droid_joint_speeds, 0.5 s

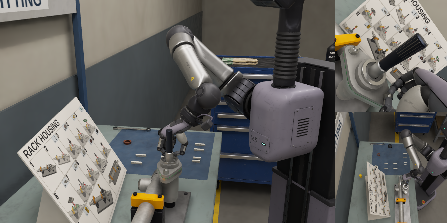R joints 140 31 60 134 -91 -82 125, 386 -55 137, 0 1 -100, 86 -51 -1, 0, tips 14 28 89, 16 45 91, 6 38 57, -9 34 51. Torso joints 734. Base. Camera 782 759 572, -41 -86 -31, -90 43 -1

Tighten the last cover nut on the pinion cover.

[-0.07, -0.37, -0.04, -0.45, 0.61, -0.33, 0.80, 1.00, 0.000, 0.001, 0.000, 0.001, 0.005, 0.002, -0.002, -0.001, 0.010, 0.000, 0.000, 0.006, 0.001, 0.000, 0.000, 0.000]
